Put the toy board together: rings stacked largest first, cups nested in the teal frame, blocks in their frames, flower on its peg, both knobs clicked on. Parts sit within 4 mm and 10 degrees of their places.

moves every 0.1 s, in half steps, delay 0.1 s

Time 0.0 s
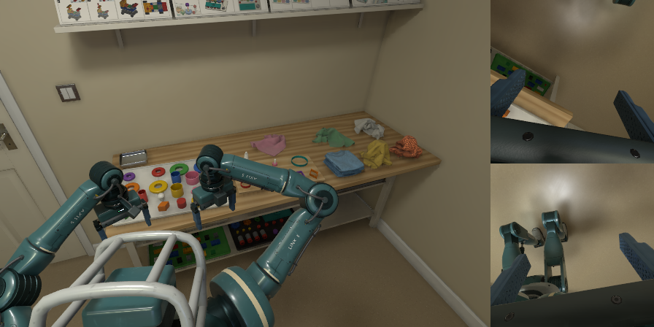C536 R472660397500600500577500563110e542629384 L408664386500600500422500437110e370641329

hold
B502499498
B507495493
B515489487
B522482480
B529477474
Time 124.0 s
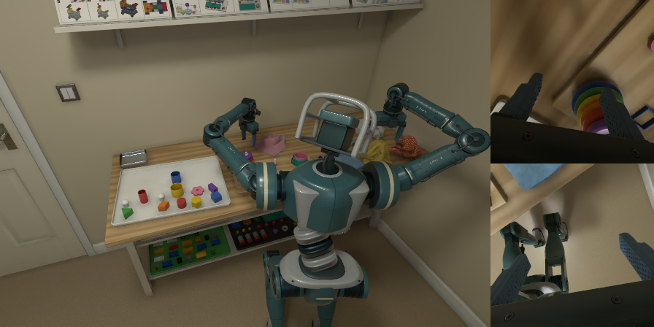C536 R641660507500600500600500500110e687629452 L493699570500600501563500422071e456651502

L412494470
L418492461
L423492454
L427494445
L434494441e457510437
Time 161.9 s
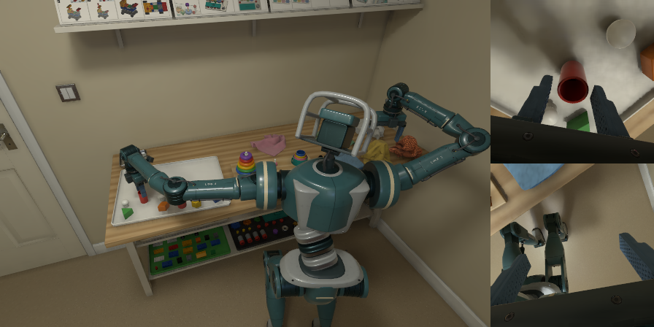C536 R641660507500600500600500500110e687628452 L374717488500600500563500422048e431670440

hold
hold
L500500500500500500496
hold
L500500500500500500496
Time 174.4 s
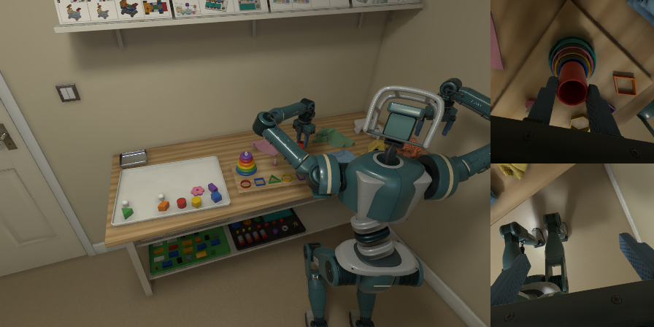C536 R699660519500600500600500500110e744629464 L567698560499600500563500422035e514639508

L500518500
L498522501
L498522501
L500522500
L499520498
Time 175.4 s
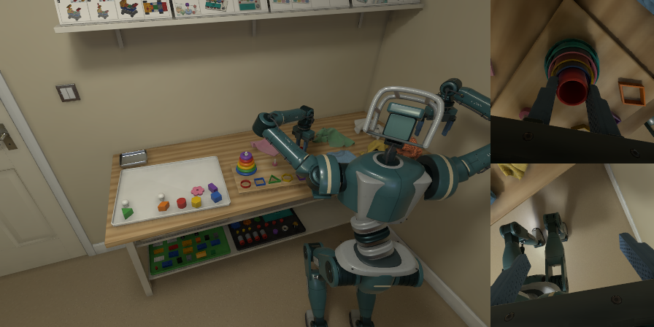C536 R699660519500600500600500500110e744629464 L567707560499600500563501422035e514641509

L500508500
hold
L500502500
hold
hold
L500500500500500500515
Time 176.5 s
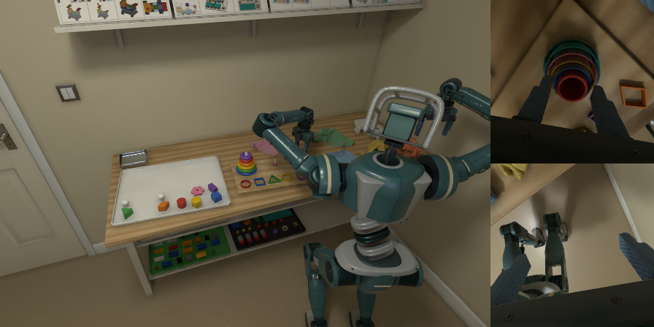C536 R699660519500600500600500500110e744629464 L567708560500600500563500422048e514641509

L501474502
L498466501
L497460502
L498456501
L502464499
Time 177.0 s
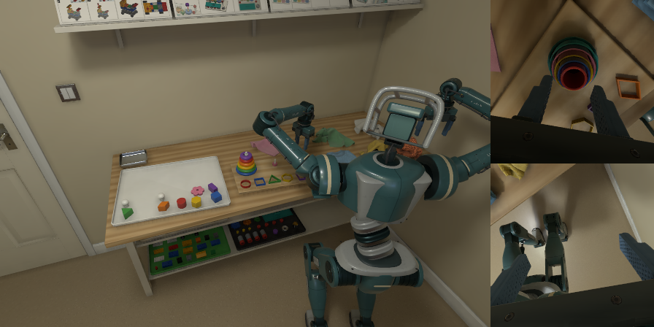C536 R699660519500600500600500500110e744629464 L567699560500600500563500422048e514637507

hold
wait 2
L500500500
hold
Le507484496
Le515466489
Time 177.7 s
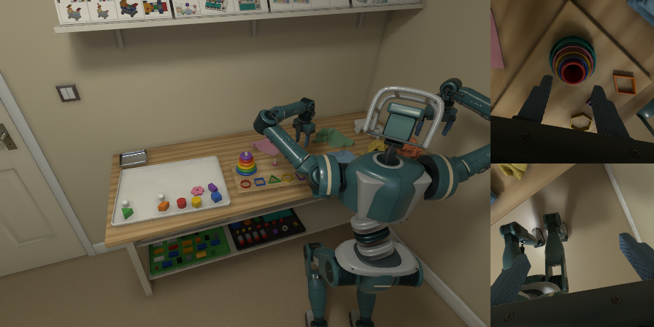C536 R699660519500600500600500500110e744629464 L567697560500600500563500422048e515635507

Le524454486
Le528454484
L501500502e531454485
Le533456486
Le532462487
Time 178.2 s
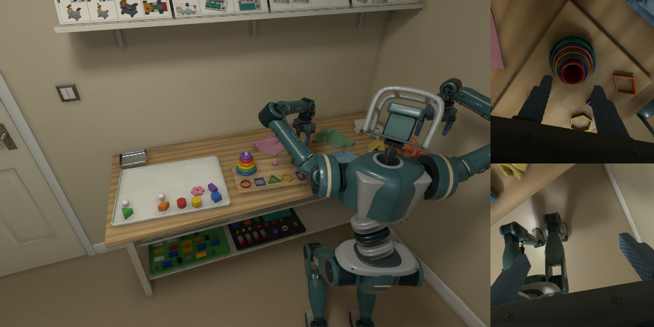C536 R699660519500600500600500500110e744629464 L567697561500600500563500422048e523623503

L495498496500498500496
L488498491500494500500
L478498485499490498500e472508484
L466498480500486500496e458518478
L453498474500480500500e445528472
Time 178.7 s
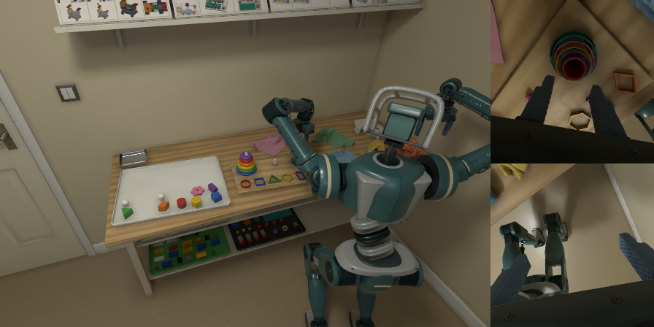C536 R699660519500600500600500500110e744629464 L564696558500600500567500426040e520622499

L443498468500476500500
L434494461500472500500
L427492456500470500500e447524438
L423494454500468500500
L421498453498466501503
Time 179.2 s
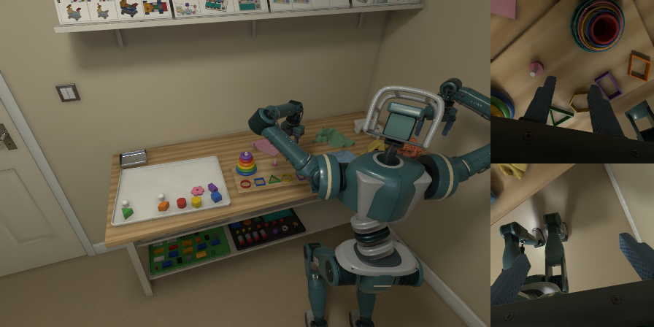C536 R699660519500600500600500500110e744629464 L547695548500600501583500444040e505629484

L423496454498466501500
L424492456498468501495
L423490457499468503500e464546436
L419494454499466503500
L422498455498468501505
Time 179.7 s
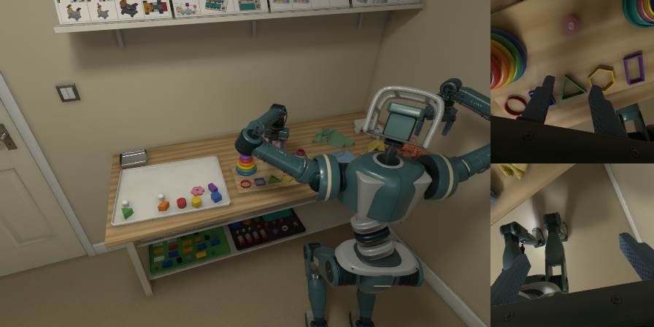C536 R699660519500600500600500500110e744629464 L527693536500600501596500472043e494643466

L426502459498470501500e475564452
L427504465498472501500e493518447
L423502465499470503500
L418502464499468503500
L416506465498468501500
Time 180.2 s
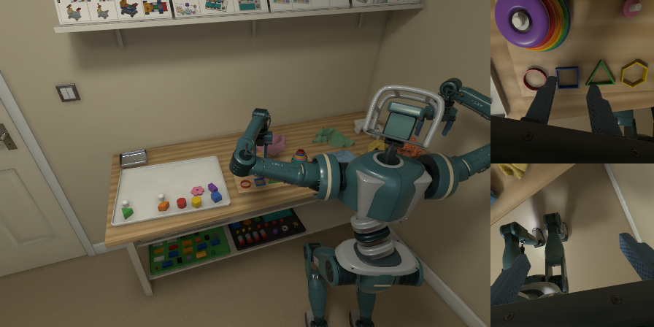C536 R699660519500600500600500500110e744629464 L507694526500600501600500499038e492648451

L414508466498470501500
L416510469500470500500
L417512471500468500500
L417514471499468503500
L416514469499468503500
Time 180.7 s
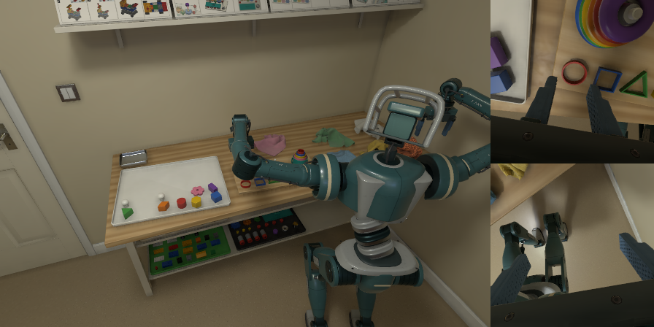C536 R699660519500600500600500500110e744629464 L485697517501600500596499528038e495644442

L414514466500470500500
L414512466500470500500
L420512469499468503500
L431512472499468503500
L444520479500474500500
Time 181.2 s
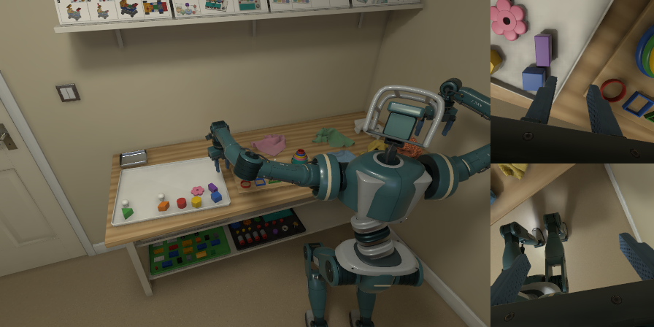C536 R699660519500600500600500500110e744629464 L463700508500600500584500555038e496643441

L457532485500484500500
L472542491498492501500
L483544494
L491538496
L497528499
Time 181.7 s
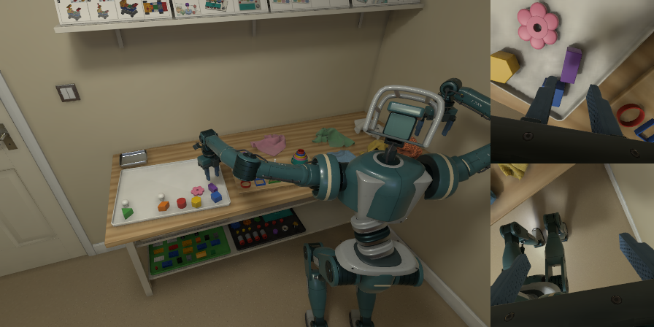C536 R699660519500600500600500500110e744629464 L454710505500600499577500564038e494646443

hold
hold
hold
L500500500
hold
L500506500
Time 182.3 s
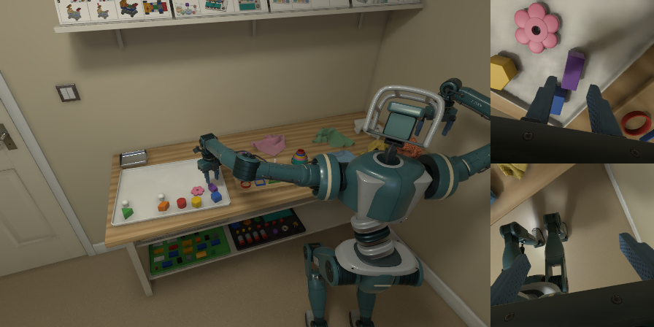C536 R699660519500600500600500500110e744629464 L454712505500600499577500563038e494646443

L498512501
L498522501e497512499
L497530502
L498534504
L498536501
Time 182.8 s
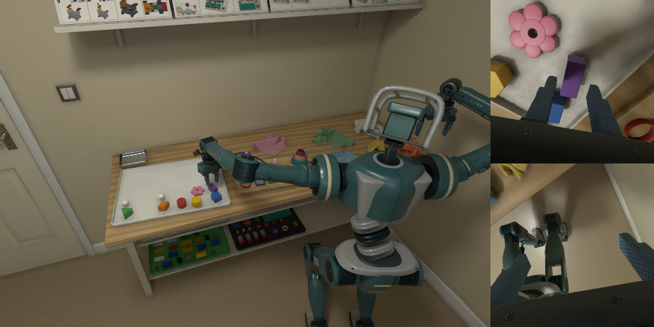C536 R699660519500600500600500500110e744629464 L453718505500600499577500563038e493649444

L500530500
L500520500
L500514500
L498514501
L498512501
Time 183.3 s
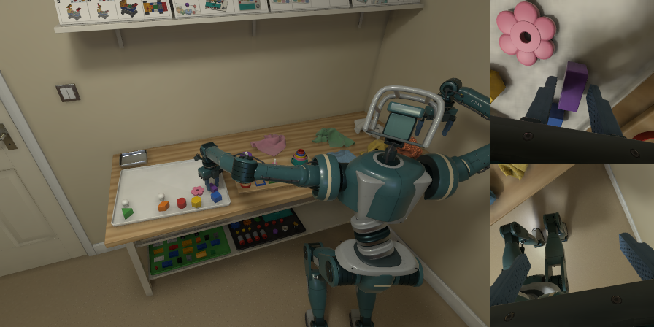C536 R699660519500600500600500500110e744629464 L453724505500600499577500563038e493650445

hold
hold
L500500500500500500496
hold
L500500500500500500496
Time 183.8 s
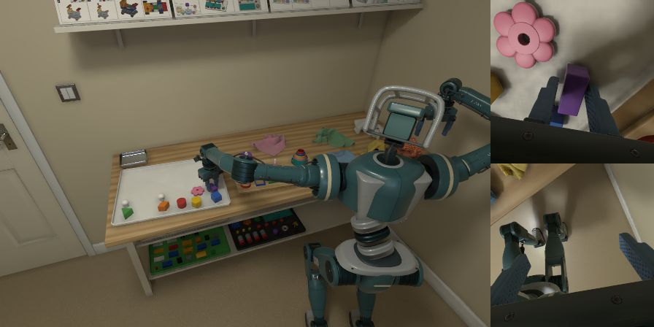C536 R699660519500600500600500500110e744629464 L453725505500600499577500563034e493650445

hold
L500500500500500500496
hold
L500500500500500500496
hold
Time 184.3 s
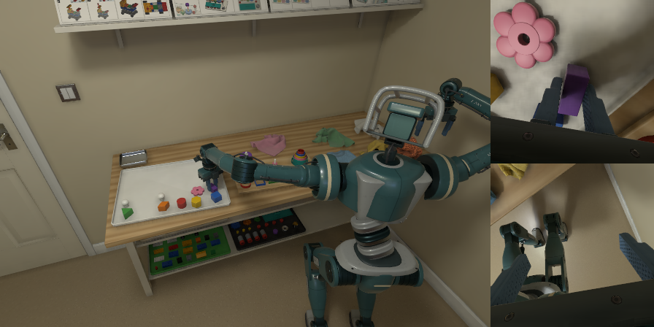C536 R699660519500600500600500500110e744629464 L453725505500600499577500563024e493650445

L500500500500500500496
hold
L500500500500500500496
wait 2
L502490499500500500505
L502476499
L499464498
L502454499
L513442502
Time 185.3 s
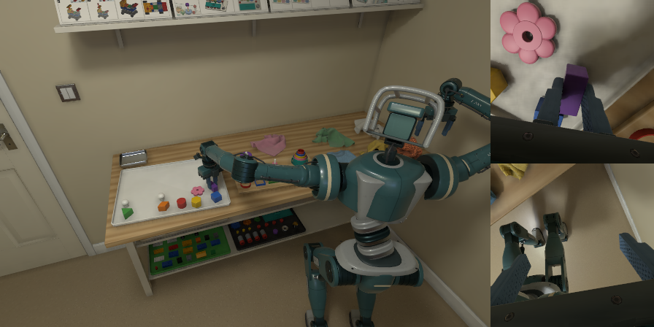C536 R699660519500600500600500500110e744629464 L453719505500600499577500563023e493648444

L530436504500502500500
L555452508500506500500
L577474514502512499500e512486477
L587488515502514499500
L588492512499512498500
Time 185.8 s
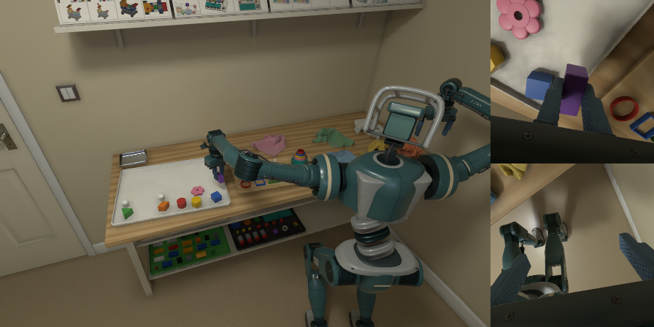C536 R699660519500600500600500500110e744629464 L466708508499600500581500559023e497643439

L589496516499512498500
L591500522499512498500
L593502526500510500500
L593502523500510500500
L593502518502512499500
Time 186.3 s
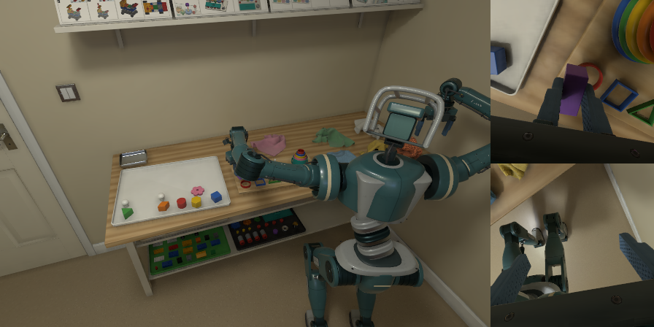C536 R699660519500600500600500500110e744629464 L493707514499600500587501549023e497641440

L590502518501512497500e488516519
L588500521501512497500
L590498525499512498500
L592498521500512500500
L590498518500510500500
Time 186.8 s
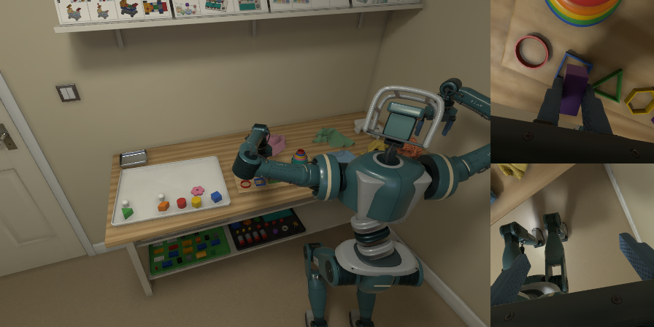C536 R699660519500600500600500500110e744629464 L515707519500600500592500540023e493647449

L571498512499508498500
L553498509499506498500
L545498507500506500500
L543498508500506500500e491542544
L542500509502506499500e502500536
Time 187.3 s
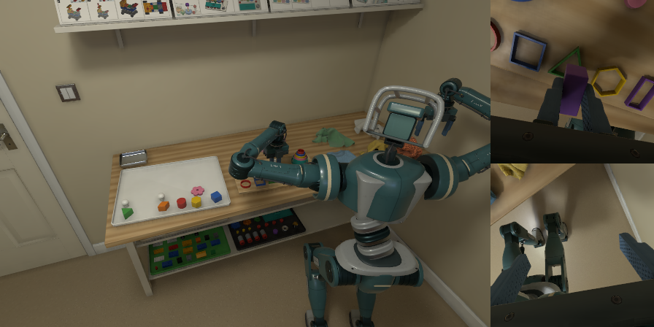C536 R699660519500600500600500500110e744629464 L531706522499600500594501534023e489659462

L544500509501506497500
L548498512500506500500
L549498514500506500500
L561498514502508499500
L576498517501510497500
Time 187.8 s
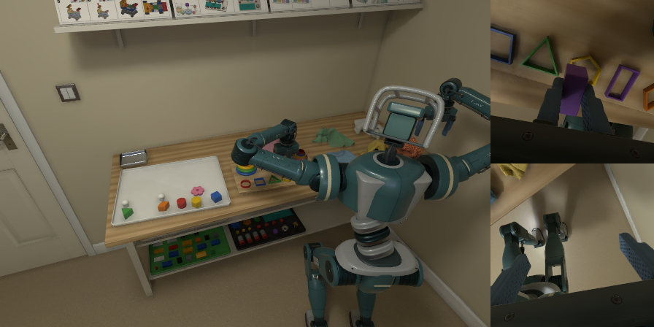C536 R699660519500600500600500500110e744629464 L544706525499600500596501529023e495641471

L581502516499510498500
L575506515501512497500
L554516511
L534528508
L517532506500500500500
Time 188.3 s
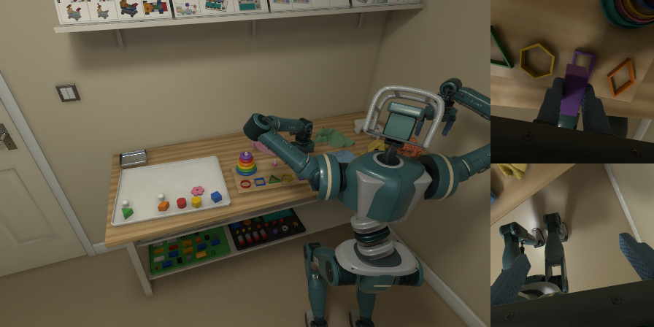C536 R699660519500600500600500500110e744629464 L562709528500600500598500520023e507628486

L506528503
L501524502
L498524501
L498518501
hold
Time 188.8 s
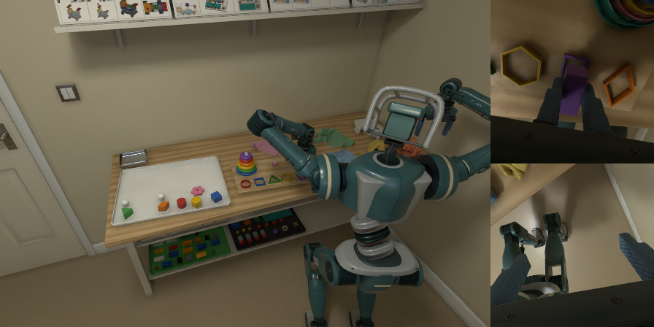C536 R699660519500600500600500500110e744629464 L563716529500600500598500520023e509628490

hold
hold
L502504499
L502510496
L502514496
L501512497
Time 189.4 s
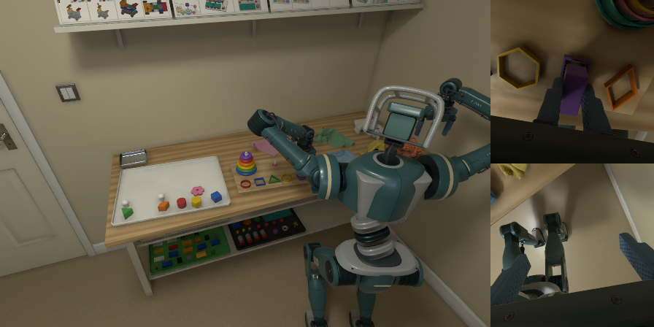C536 R699660519500600500600500500110e744629464 L563718529500600500598500520023e509628491

L502512499
L501514502
L500514500
L500512500
L500508500
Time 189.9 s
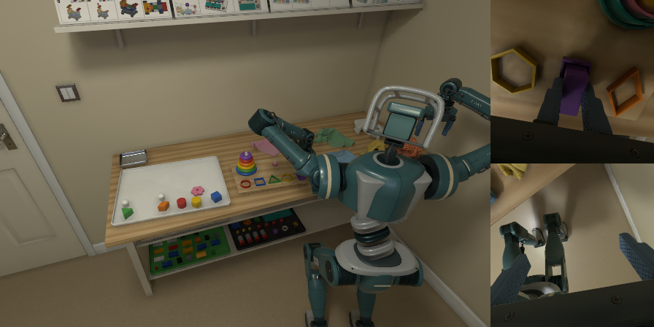C536 R699660519500600500600500500110e744629464 L564721529500600500598500520023e510629493

hold
hold
L500502500500500500515
L500502500500500500513
hold
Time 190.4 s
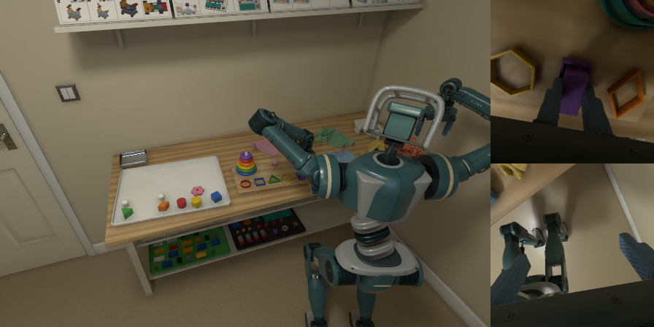C536 R699660519500600500600500500110e744629464 L564722529500600500598500520032e510629493

hold
L500494500
L500486500
L500474500
L501462502
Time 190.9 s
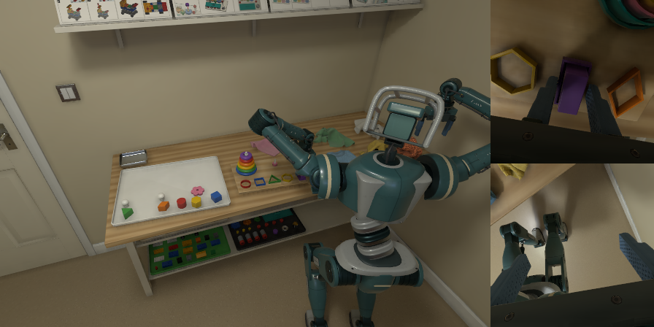C536 R699660519500600500600500500110e744629464 L564720528500600499598500520036e510628491

L501454502
L500454500e491498475
L500466500
L500484500
hold
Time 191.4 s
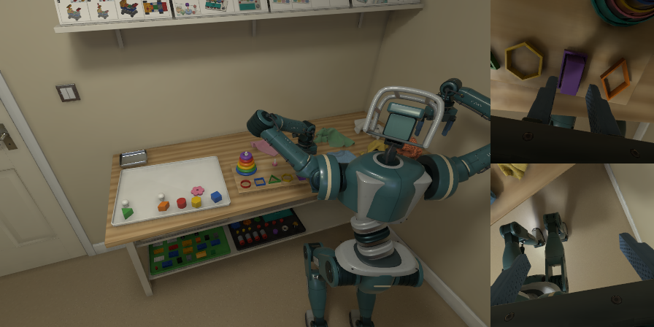C536 R699660519500600500600500500110e744629464 L564710529500600500598500520036e508627487

L500500500
hold
Le504492500
Le513480495
Le521470493
L495500498500502500516e515476489
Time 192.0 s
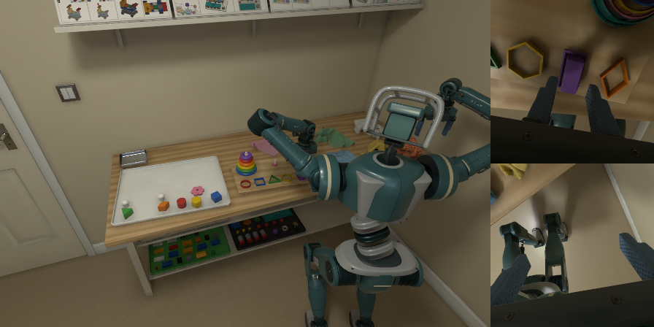C536 R699660519500600500600500500110e744629464 L564710529500600500598500520036e511623486

L484498495500504500500
L472498491502508499500
L463496487502512499500
L452494484500516500500
L438494480498520501500
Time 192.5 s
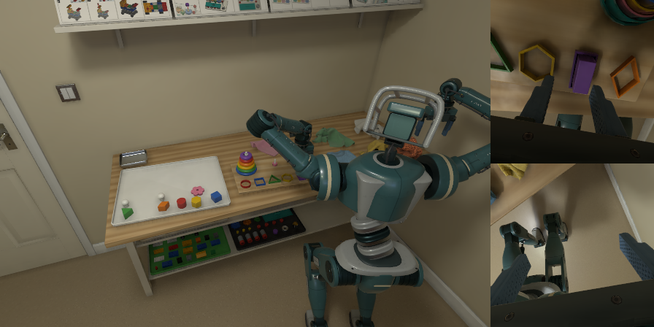C536 R699660519500600500600500500110e744629464 L557709526500600500599500513052e504627477

L429494476499522503500
L425494473501522502500
L423494474500522500500e459576427
L424496476498522501500e483536425
L424496476499522503500e504496426
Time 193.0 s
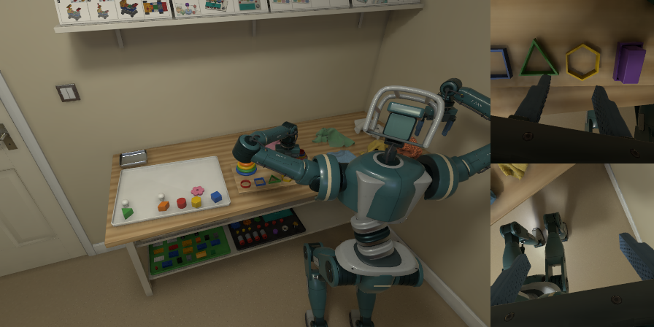C536 R699660519500600500600500500110e744629464 L538708520501600500600499493052e493644458

L420494472499524503500
L415494468499524503500
L412494467499526503500
L413490469500526500500
L412490470500526500500
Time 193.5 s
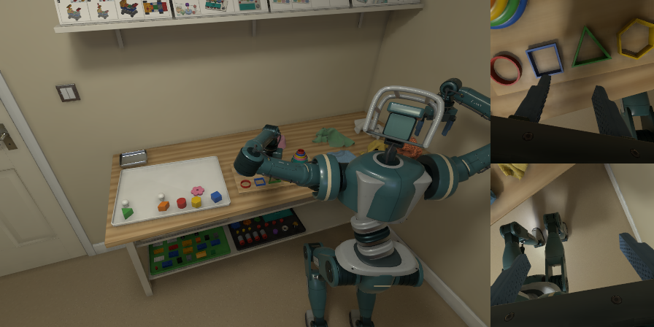C536 R699660519500600500600500500110e744629464 L517706512500600500596500470052e498640439

L411494468501526502500
L412494467499526503500
L412492467498526501500
L415492468498526501500
L416492469501526502500
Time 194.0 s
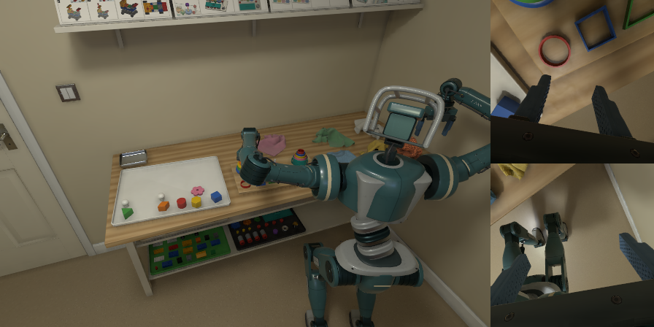C536 R699660519500600500600500500110e744629464 L494704503501600500586499449052e502640429

L416490469501526502500
L413490469498526501500
L415492472498528501500
L416494474500528500500
L429502476501524502500
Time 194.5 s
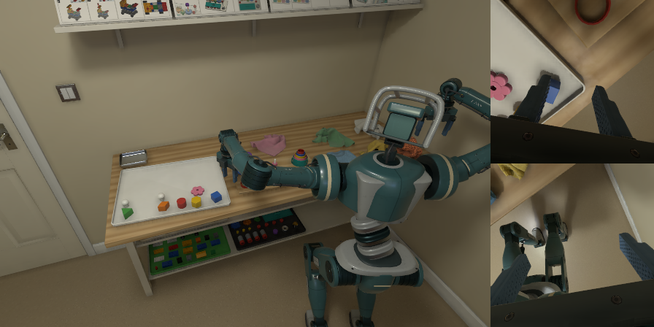C536 R699660519500600500600500500110e744629464 L471702495501600500571500429052e502643427

L444514481499520503500
L461528488498514501500
L473542490
L484544493
L492536498501500502500
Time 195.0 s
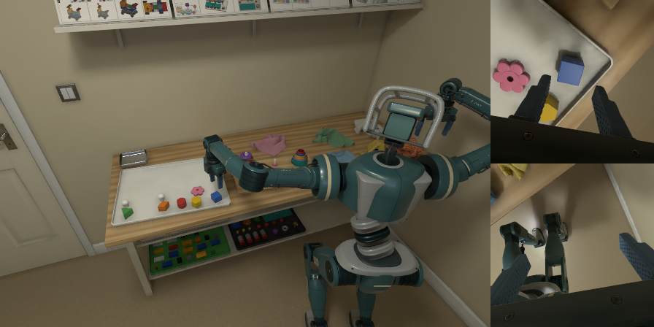C536 R699660519500600500600500500110e744629464 L459709491501600500561499421052e500646428

L498522501
hold
hold
L500500500
hold
L500504500
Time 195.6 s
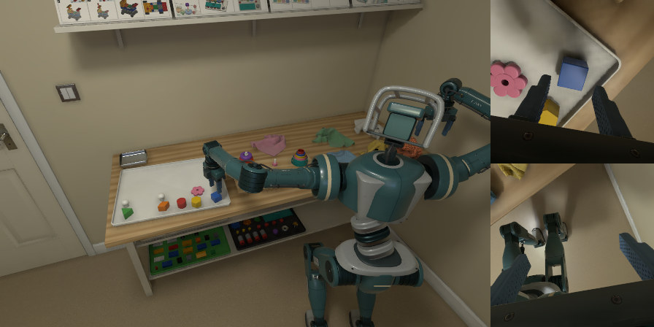C536 R699660519500600500600500500110e744629464 L459713491500600500561500421052e500647429

L500510500
L499520498
L498528497
L498532497500502500500
L499532498
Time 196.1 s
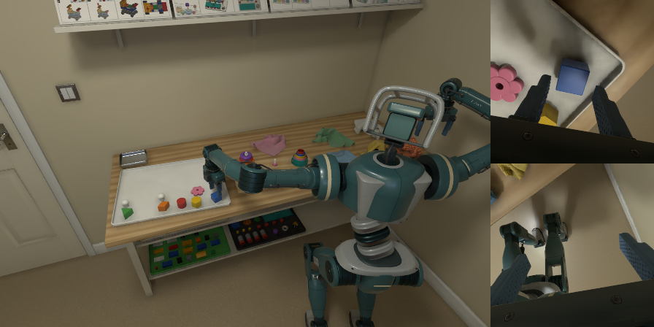C536 R699660519500600500600500500110e744629464 L458718490500600500561500421052e499648429

L499528498
L499522498
L500518500e497510499
L500514500
L500510500
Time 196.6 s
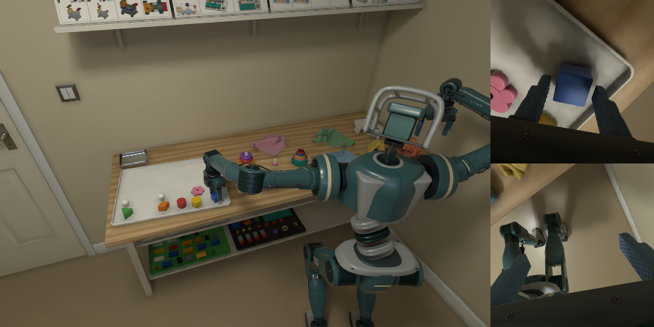C536 R699660519500600500600500500110e744629464 L458724490500600500561500420052e498650429

hold
L500500500
L500498500500500500496
hold
L500500500500500500496
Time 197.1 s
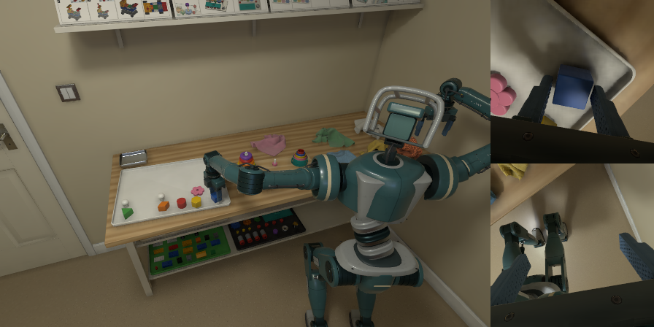C536 R699660519500600500600500500110e744629464 L458725490500600500561500420048e498650429

hold
L500500500500500500496
hold
L500500500500500500496
hold
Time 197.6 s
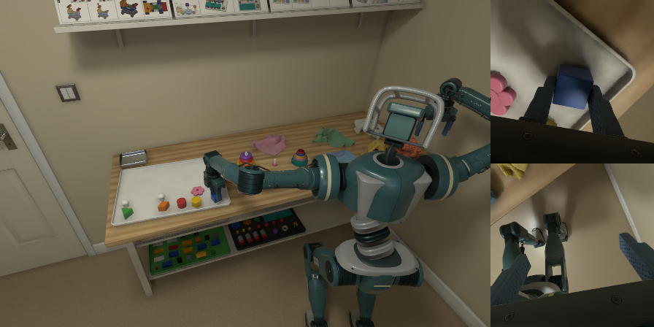C536 R699660519500600500600500500110e744629464 L458725490500600500561500420038e498650429

L500500500500500500496
hold
L500500500500500500496
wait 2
L500492500
L500480500
L502466499
L504456500
L512446505
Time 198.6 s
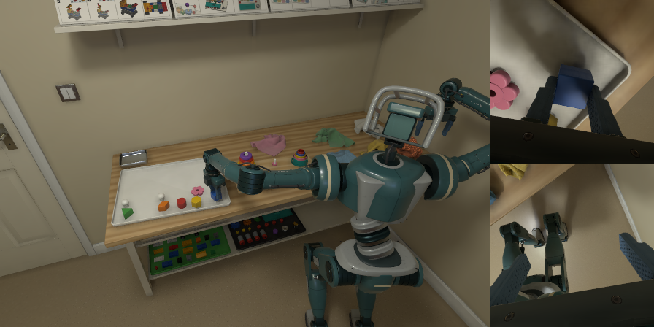C536 R699660519500600500600500500110e744629464 L459719490500600500561500420037e499648428

L521442513
L542450522500508500500
L563466531500518500500
L575482536500522500500e500500500
L580494540499520498500
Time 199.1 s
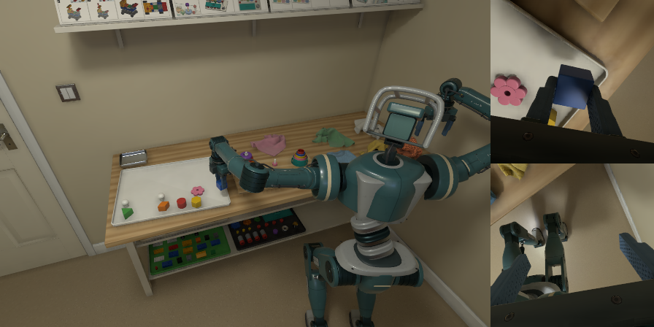C536 R699660519500600500600500500110e744629464 L469707495499600500554501416037e501645427

L581498541499520498500
L578498541500520500500
L578500541502518499500
L580500540501518497500
L578498541499520498500
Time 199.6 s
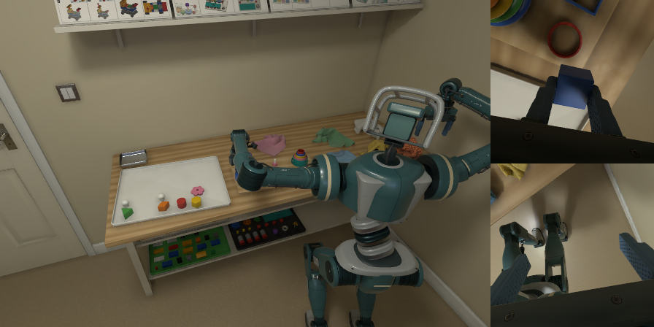C536 R699660519500600500600500500110e744629464 L491707506500600500538500407037e498646433

L576496540500520500500
L568500535502518499500
L558508529502516499500
L540520519
L527530510499504498500
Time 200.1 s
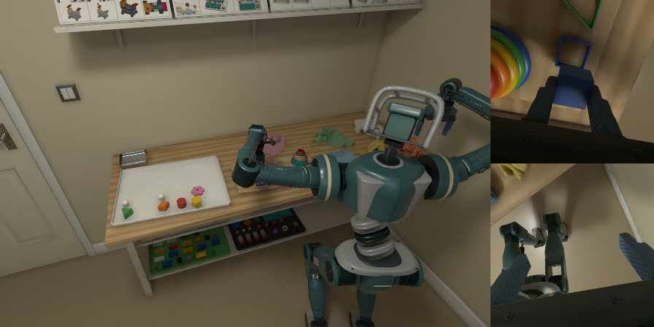C536 R699660519500600500600500500110e744629464 L508707516500600500522500402037e493651443

L514532504
L505530502500500500500
L500524500
L499520498
L497512499
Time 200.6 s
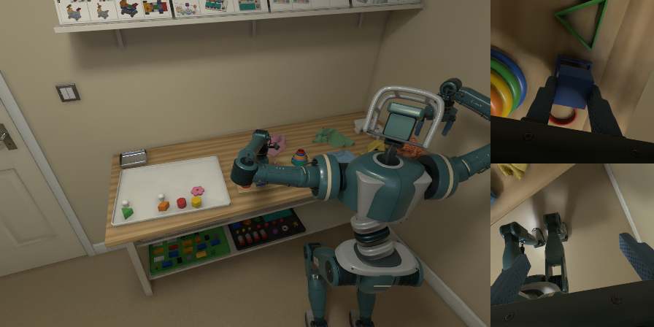C536 R699660519500600500600500500110e744629464 L511715517500600500522500402037e492651444

hold
L500500500
hold
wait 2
L498504501
L497510499
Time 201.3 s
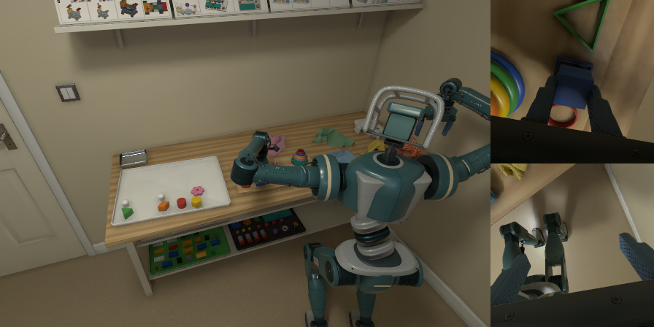C536 R699660519500600500600500500110e744629464 L510717517500600500522500402037e492651445

L497512499
L498512501
L501514502
L500514500
L500512500
